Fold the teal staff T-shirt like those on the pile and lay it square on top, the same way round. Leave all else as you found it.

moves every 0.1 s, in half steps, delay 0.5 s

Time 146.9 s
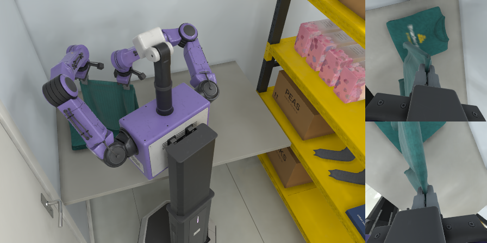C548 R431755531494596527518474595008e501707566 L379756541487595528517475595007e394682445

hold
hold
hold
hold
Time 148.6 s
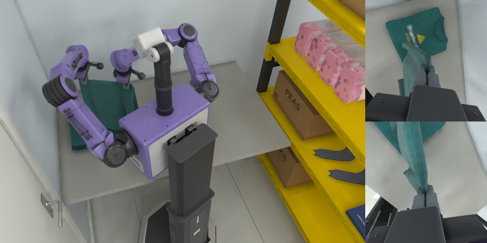C548 R430756533494595530516472595008e501708566 L378756543487595530516472595007e394682446

R452500568524486506500 L454502544524490502500
R451502572526484506500e486538510 L450500548526488502500
R447502576526484508500e486544512 L450502550526488502500
R447502578528484508500e488550514 L448500552526488502500
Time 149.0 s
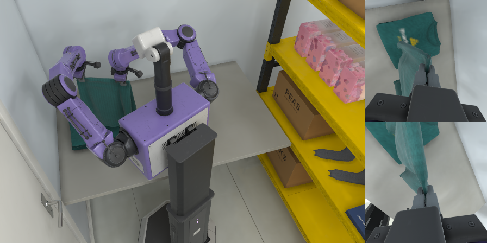C548 R425756540491593536512465593008e500710567 L373756547485592536513465593007e393683447

R445502582528482508500e488550512 L446502554528488502500
R445502582528482508500e486552510 L444502554528486502500
R443502584530482508500e490552510 L444502554530486502500
R441500584530482508500e490550508 L444502556530486502500
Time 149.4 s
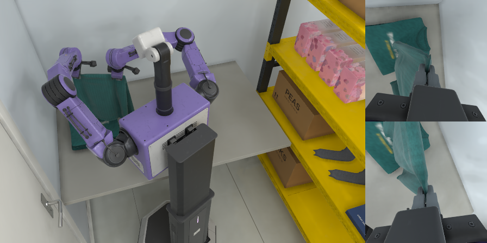C548 R417756552484587547505454588007e497717569 L365757555482586547507453588007e391686450

R441502586530482508500e494550508 L444502556530486502500
R443502584530480508500e494546506 L444502556530486502500
R443502584528480508500e498540506 L444500556528488502500
R445500582528482508500e498534504 L446500554528488502500
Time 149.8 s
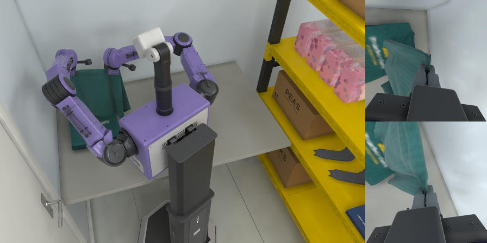C548 R408757565477579556499442581007e496725571 L357757564478579558502441581007e389690455

R445500580528482508500e496528502 L446500552528488502500
R447500576528482508500e494520500 L448502550528488502500
R449500574526482506500e496518500 L450502548526488502500
R452500570526484506500 L452502546524488502500
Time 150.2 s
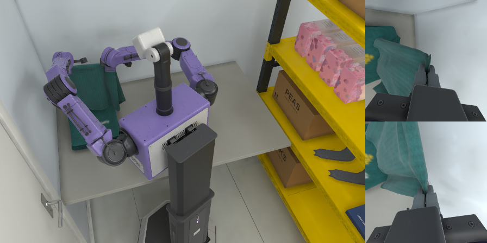C548 R400757577470570564495431573007e494730572 L349758572474570566497431572007e388693459

R454500566524484506500 L456500544524488502500
R458500562522486506500 L460500542522488502500
R460500556520486506500 L462500538520490502500
R464498552518488506500e496512498 L464500534518492502500
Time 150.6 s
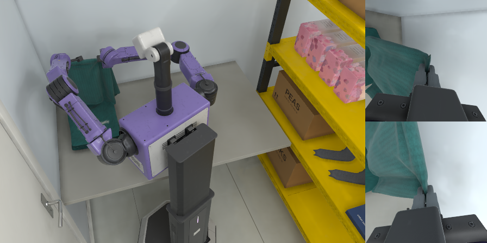C548 R391758590461560570491422561007e494735572 L341758580469560574493421561007e387699465

R468498546518488506500 L468500532518492500500
R472500540516490504500 L472500526516492500500
R480500528 L482500518
hold
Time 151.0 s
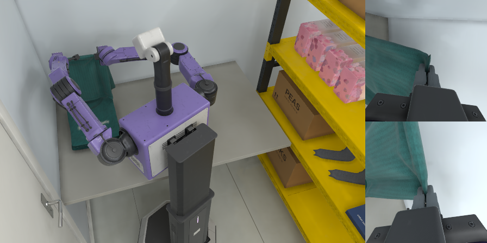C548 R383758602453549574488414549007e492737572 L333758588463549579489413549007e387708473

hold
R500496498502498502500
hold
hold
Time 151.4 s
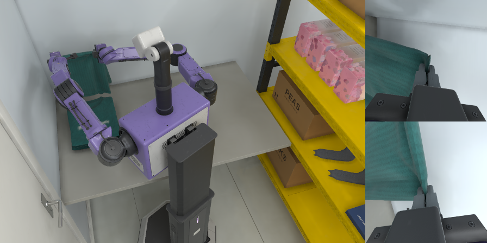C548 R378759609448541575487410541007e490738571 L328759594460542581487409541007e387714477

hold
hold
hold
R502498500
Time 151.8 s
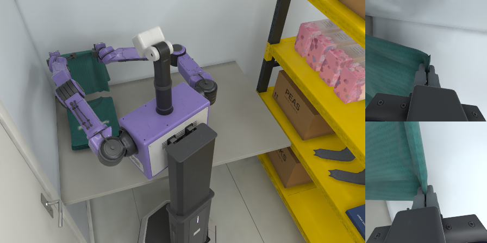C548 R377759611447540575487409539007e490738571 L327758594459541582487409539007e387715477

hold
hold
hold
hold
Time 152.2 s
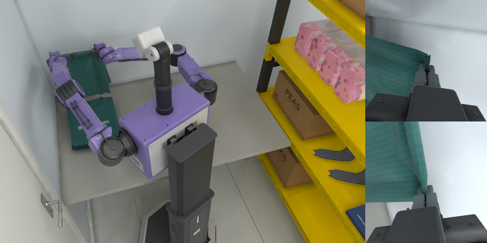C548 R377759611447539575487409539007e491738571 L327759594459541582487409539007e387715477

hold
hold
hold
hold
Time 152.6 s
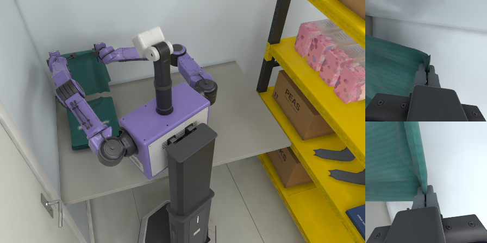C548 R377758611447539575487409539007e491738571 L327758594459541582487409539007e387714477

hold
hold
hold
hold
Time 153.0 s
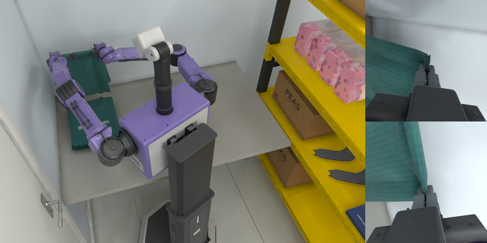C548 R377758611447539575487409539007e491738571 L327758594459541582487409539007e387714477

hold
hold
hold
hold
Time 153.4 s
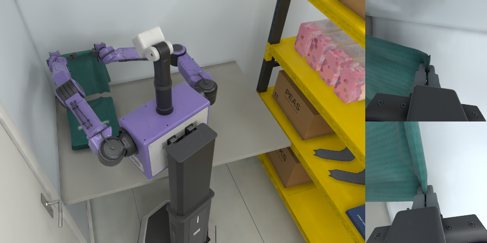C548 R377758611447539575487409539007e491738571 L327758594459541582487409539007e387714477

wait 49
R500502504500506498500 L498500504
R498504508502512496500 L496502508
R496506514504518492500 L494506514
R494506516504524490500 L492508518
R492508518504526488500 L492510520
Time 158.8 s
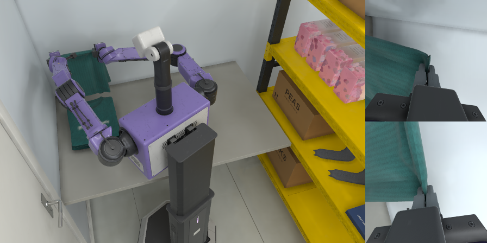C548 R377758611447539575487409539007e491738571 L327758594459541582487409539007e387714477

R492508520504528488500 L492508520
R494506518504524490500 L494506518
R496506514504522492500 L494506516
hold
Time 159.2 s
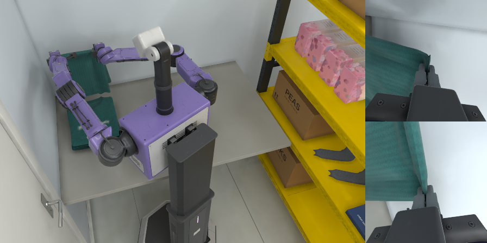C548 R377759612453540579488409539007e488738570 L327759596459541582487409539007e386716478

R500502504
hold
hold
hold
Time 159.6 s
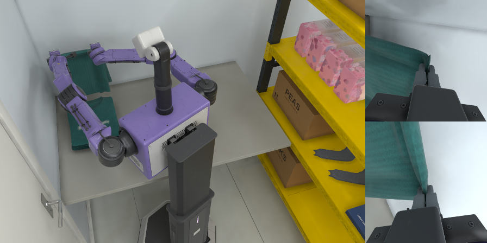C548 R376761616468541585487409539007e477738562 L325761599459541582487409539007e386725481

hold
hold
hold
R500498498
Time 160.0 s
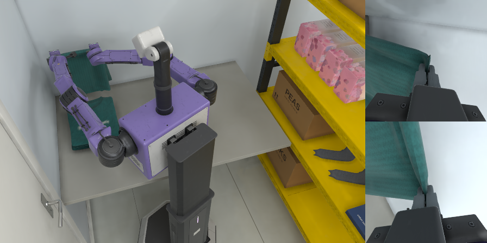C548 R375761616472541587488409539007e475738561 L325761600459541582487409539007e386727481

L500498498
hold
hold
hold
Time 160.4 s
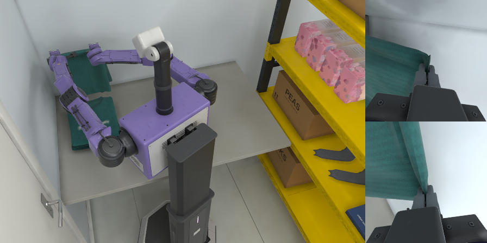C548 R375761616472541587488409539007e475738561 L325761600459541582487409539007e386727481

hold
hold
hold
hold
hold
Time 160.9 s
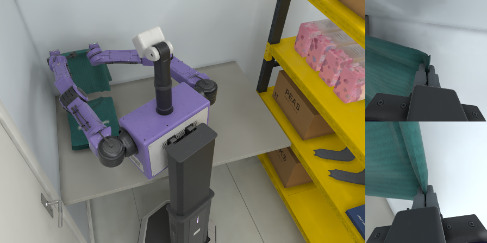C548 R375761616472541587488409539007e475738560 L325761600459541582487409539007e386727481

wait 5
R500518498e500514500 L500518498
R500538498500500498500e496522498 L500538498500500500500
R500556498498500498500e496526498 L502556498498500500500
R500560498e498526498 L500560498496500500500
R502562498496500498500e496526498 L500560498496500498500
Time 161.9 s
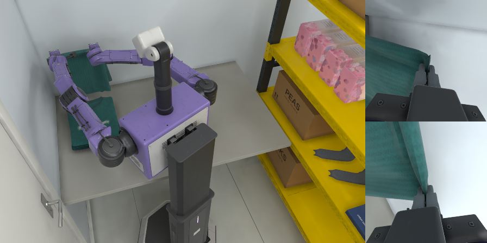C548 R375761616471541587488409539007e475738560 L325761600459541582487409539007e386727481

R504558494e500526500 L504558496496500498500
R510544476494500498500 L512540478496500498500
R516524454494500498500 L518524456494500498500
R522508438492500498500 L520506438492500498500
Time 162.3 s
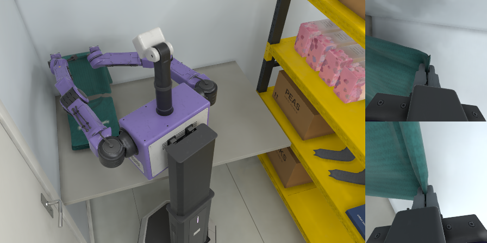C548 R375768616472542586487409540007e474742560 L325768600459541581487409540007e386730482

R525500428492500498500e522502518 L521502424492500496500
R525498426492500496500e516502514 L521500422490498496500
R525500426490500496500e514508512 L521500422490498496500
R524500430490502496500 L521502426490500496500
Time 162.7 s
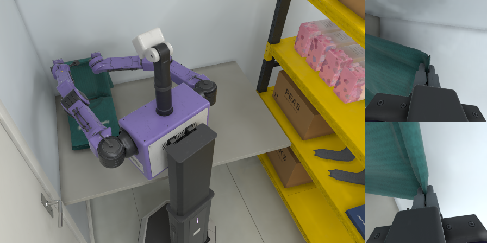C548 R376776613472545585486411543007e475745561 L326776598460544580487410542007e386729481

R524500432492502496500 L522502430490500496500
R518498450 L516500448
R510498470498500498500 L510500468
hold
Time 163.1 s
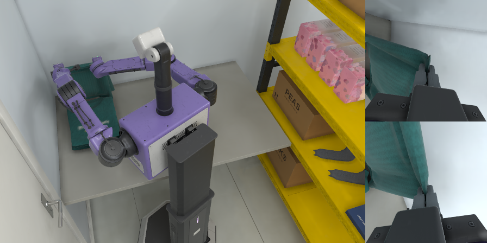C548 R380776602473549583485413547007e478745564 L330776586460548578485413546007e388713477

hold
hold
hold
hold
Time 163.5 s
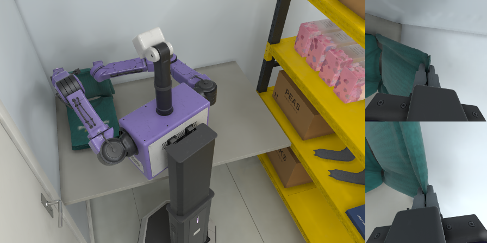C548 R383776593474552581484415550007e480745564 L332776577461552576484415550007e390705473

hold
L502498500
R502500498498500500500
L502498502
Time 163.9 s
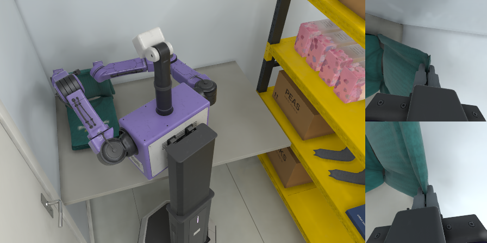C548 R383776593474553581484415550007e480745564 L332776577461552576484415550007e390704473

L502498500
hold
hold
hold
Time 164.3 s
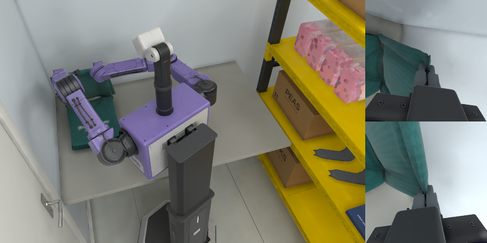C548 R383776593474553581484415550007e480745564 L332776576461552576484415550007e390704473

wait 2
R508512476498500500500 L510512474498500498500
R518524452496500498500e502516502 L518524450494500498500e522472494
R524534430494500496500e504524500 L524534430492500498500e528464492
R527538422492500496500e500528498 L525538422492500498500
R527540420492500496500 L525540420492500496500
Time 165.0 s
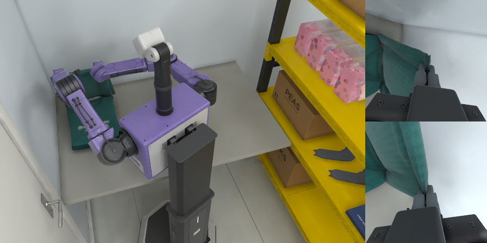C548 R383776593474553580484415551007e480745565 L333776577461552576484415550007e390704473

R527542420490500496500 L525542420490500496500
R525542420490500496500 L525542420490500496500
R525542420490500496500e494522492 L525542422490498496500
R524544430492500498500e492526490 L524544430492498498500
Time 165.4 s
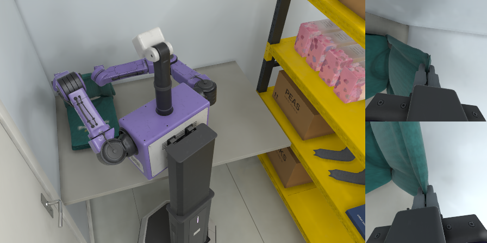C548 R385780586474555579483417553007e480747565 L335780570462555574483417553007e393701472

R522546440492500498500e494528490 L522546440492500498500
R518548450494502498500e494524490 L518548448492500498500
R516552454494502496500e496526490 L516550454
R514552454494500496500e494526488 L516552454494500496500
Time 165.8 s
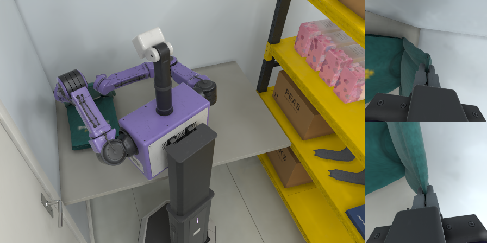C548 R390787571475560576481420557007e480751564 L339787555463559571482420557007e396695469

R514550454492500496500e494526488 L514552454494500496500
R516548454e494524488 L516550454494500498500
R516548456494500498500e496522490 L516548456492500498500
R512536468e498518492 L512534468
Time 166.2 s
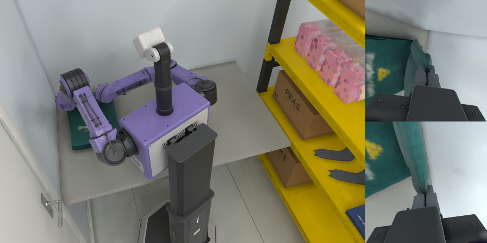C548 R393795563476563574481422560007e479755563 L343794546463563569481422560007e398694470

R506520482496500500500 L506520482
hold
hold
hold
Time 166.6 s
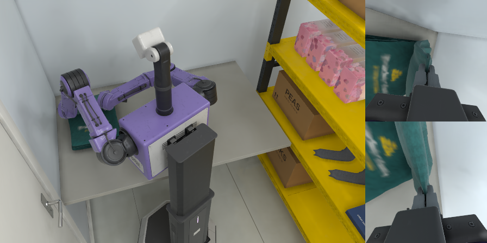C548 R395802556477566572480425562007e478758561 L344802540464565567480424562007e398696471

hold
hold
hold
R500500502 L500500500
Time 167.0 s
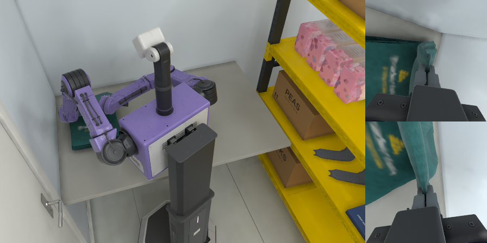C548 R396805553477567571480426564007e478761560 L345805537464566566480426564007e398697472

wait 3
R506520486 L504520488
R510540474498500498500 L510540474498500498500
R512558462496500498500e496528486 L514558464496500498500
R514564460494500498500e494532482 L514564458
R514566458494500498500e496534482 L512566458496500498500
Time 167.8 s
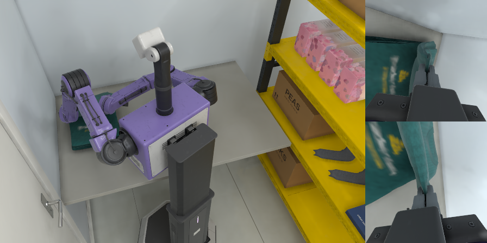C548 R396805553477567571480426564007e478761560 L345805537464566566480426564007e398697472

R516566458e496532480 L514566458494500498500
R516566456494500498500e494532478 L514566458
R514564458e496532478 L514564458494498500500
R512558464 L512556464
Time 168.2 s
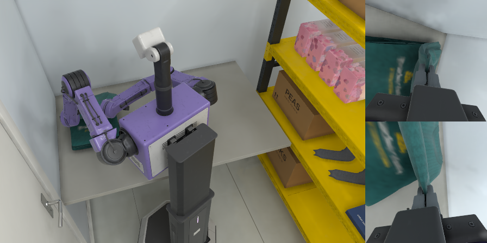C548 R397811550477568570479426565007e478762559 L347811533465567565479427565007e397699474

R510546472 L510546472
R508540478 L508540478
R508536480 L508536478
R506534480 L508534480e494530512
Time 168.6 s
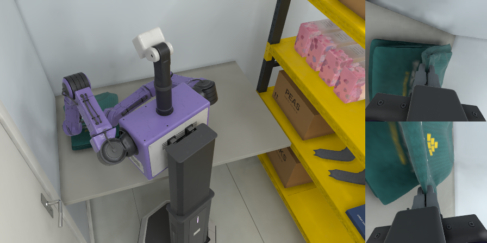C548 R399823542478570568479429567007e477769555 L349823526465569563478429567007e395707478

R506534480 L508534480e494530510
R506534480 L506534480e494530510
R508534482 L506534482e492530508
R506524486 L504524486e494522506
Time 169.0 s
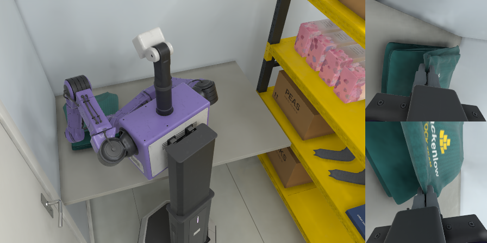C548 R400830539478570568479429567007e476771553 L350829522465570562478429567007e394711480

Le498512504
hold
L502502498
hold
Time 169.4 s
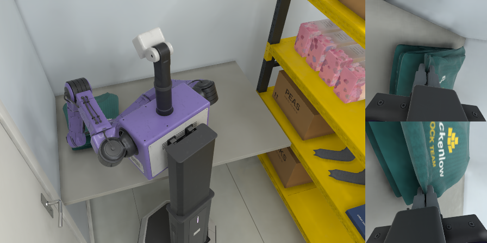C548 R401836535478570568479429567007e475774550 L351836519465570562478429567007e393716482

hold
R502500496 L502502496
R502502492 L502502492
R504502488 L504504488
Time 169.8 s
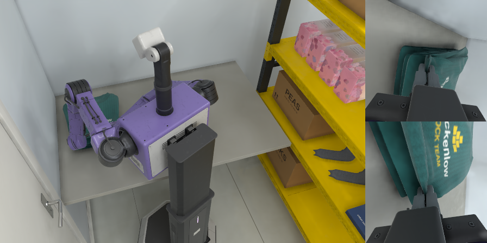C548 R402837534478570568479429567007e475775549 L351837518465570562478429567007e393718483

R504504488 L504504488
R504502490 L504502490
hold
hold
hold
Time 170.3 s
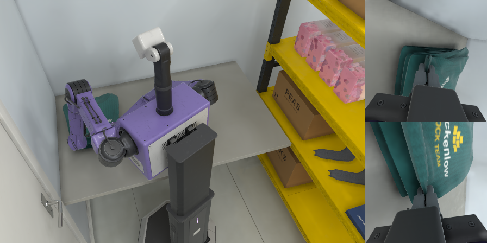C548 R402838534478570568479429567007e475775549 L352838517465570562478429567007e393718483

L500502498
hold
R500500500498500500507 L500500498500500498507
R498498502 L498498502
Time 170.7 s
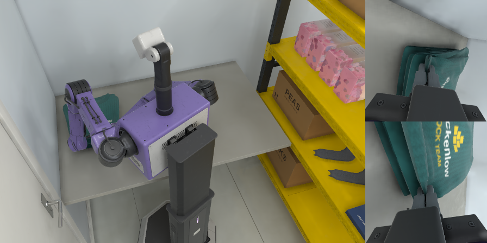C548 R402838532478570568479429567007e475775549 L352838516465570562478429567007e393718483

R498494506500500500514 L498494506500500498515
R496490510 L496490510
R496490512 L496492512
hold
R500494502e504504502 L500494502
R506498486e504510496 L506496486
